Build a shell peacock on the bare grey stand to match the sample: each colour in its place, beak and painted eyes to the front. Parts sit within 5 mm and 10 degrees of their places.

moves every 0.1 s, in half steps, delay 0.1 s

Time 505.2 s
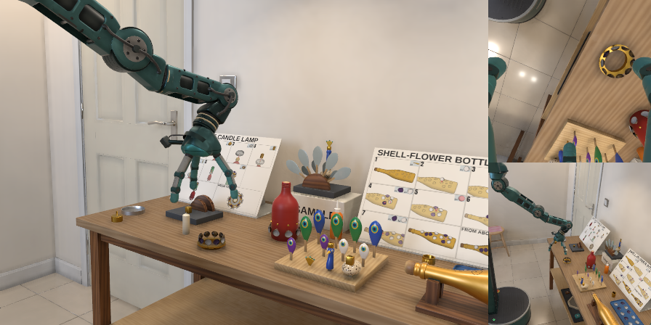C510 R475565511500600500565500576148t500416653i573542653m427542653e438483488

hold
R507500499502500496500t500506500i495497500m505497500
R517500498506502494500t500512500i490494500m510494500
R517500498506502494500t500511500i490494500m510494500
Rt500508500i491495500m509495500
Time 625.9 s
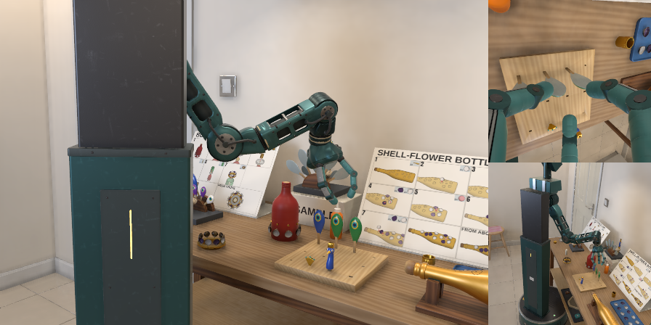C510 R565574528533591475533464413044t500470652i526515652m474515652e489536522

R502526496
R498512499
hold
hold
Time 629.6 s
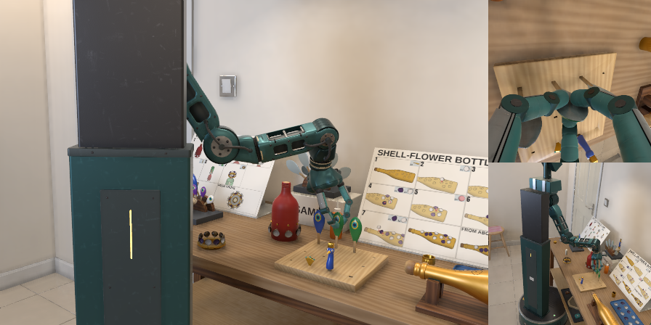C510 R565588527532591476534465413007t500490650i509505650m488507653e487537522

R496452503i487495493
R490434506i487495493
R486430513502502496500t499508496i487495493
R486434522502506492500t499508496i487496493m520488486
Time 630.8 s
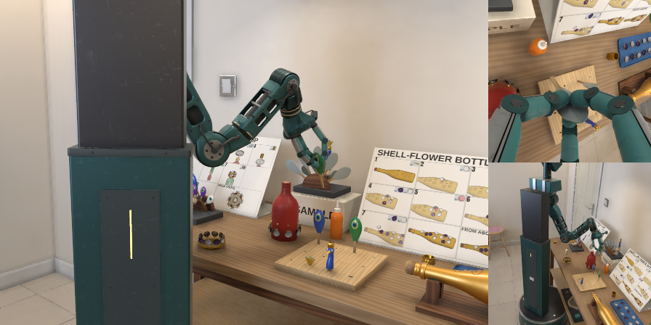C510 R551548554552584486516474405006t500490650i508505650m488507652e477541531

R424488575510498503500t499507497i487498494m521487486
R421496571508498506500t499507496i488499494m521487485
R418504570505496507500t499507496i488499494m521487485
R417508567502496508500t499507496i488499494m521487485
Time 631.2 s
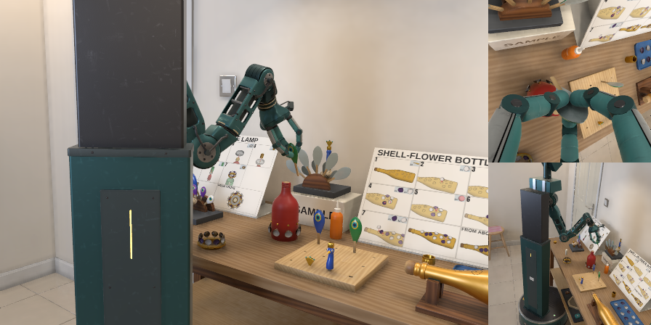C510 R534546570550586492517481403006t500490650i508505650m488507652e470543536

R414514563502496510500t499507497i488499494m521486485
R413518562499496511500t499506497i488500495m522486485
R412520560496496512500t499506497i488500495m522486485
R412520560495496513500t498506497i488500495m522486485
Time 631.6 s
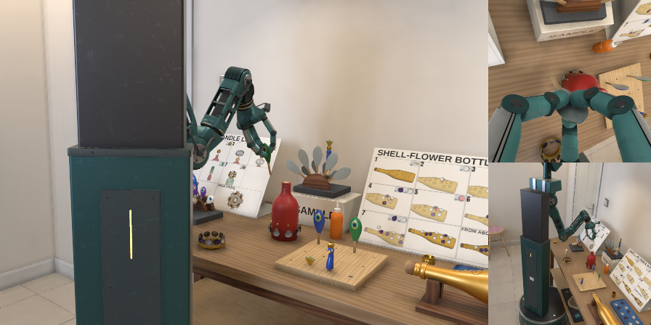C510 R515549585544589493521482404006t500490650i508505650m488507652e462544541

R412520560493496512500t498506497i488500495m522486485
R412520560492496511500t498506497i488500495m522486485
R412518560490496510500t498506497i488501495m522486485
R411516561490498510500t498506497i488501495m522486484
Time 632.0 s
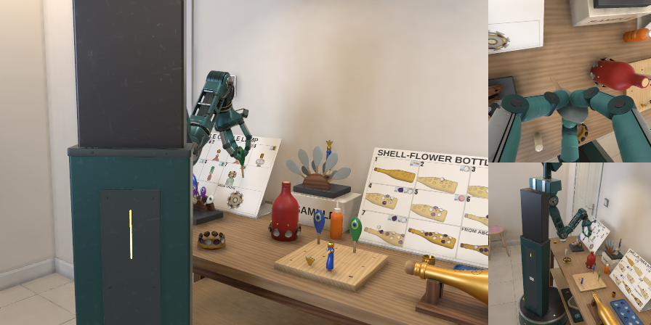C510 R495554598537592489526478406006t500490650i508505650m488507652e456543547

R413516560485498510500t498506497i488501495m522486484
R416518555484498509500t498506497i489501495m522486484
R427522543483500507500t498506497i489502495m522486484
R443528531484500505500t498506497i489502496m522486484
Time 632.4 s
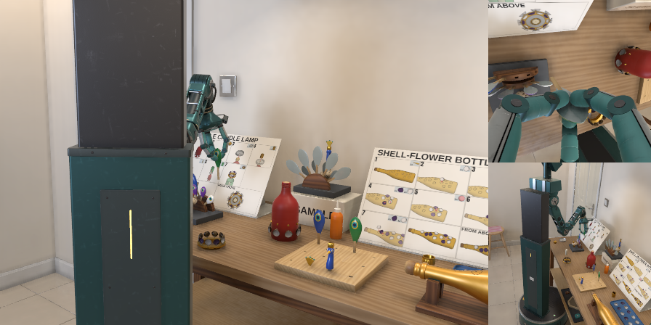C510 R476558610531593478528469409006t500490650i508505650m488507652e451540557

R458538528489500503500t498506497i489502496m522486484
R474544527t498506497i489502496m522485484
R488540518t498506497i489502496m522485484
R494530506t498506497i489502496m522485484
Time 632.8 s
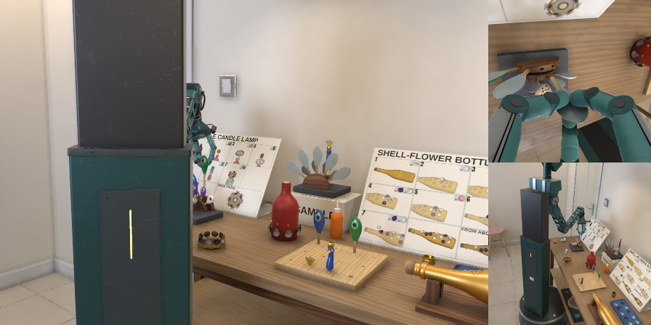C510 R468566616529591471529463412006t500490650i509505650m488507652e448539559

R497516501t498506497i489502496m522485484
Rt498506497i489502496m522485484
Rt498506497i489502496m522485483
Rt498506497i489502496m522485483
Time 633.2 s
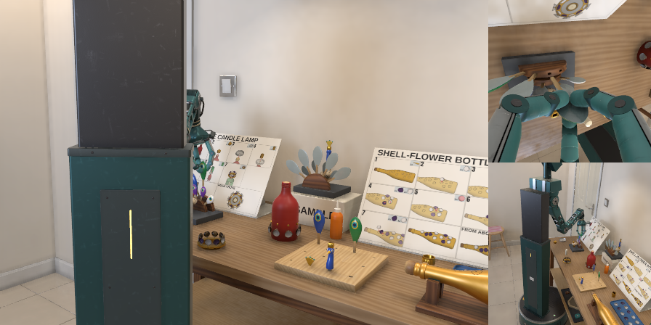C510 R468569617529591472529464411006t500490650i509505650m488507652e448540558

R502502501t498506497i489502496m522485483
R504504502501500503500t498506497i489503496m522485483
R504506502503500504500t498506497i489503496m522485483
R504510502t498506497i489503496m522485483
R502512501t498506497i489503496m522485483
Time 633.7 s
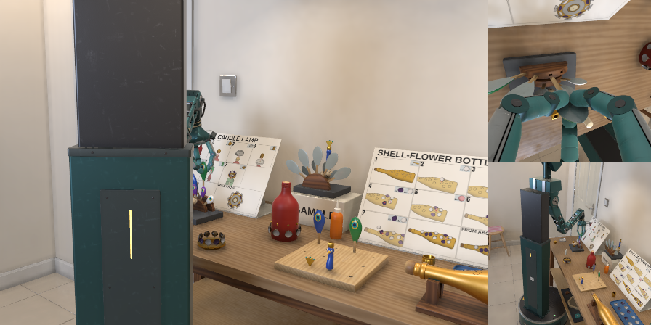C510 R468571617528592473529465411006t500490650i509505650m488507652e449540558

R500512500t498506497i489503496m522485483
R500510500t498506497i489503496m522485483
R500510500t498506497i489503496m522485483
R500510500t498506497i489503496m522485483
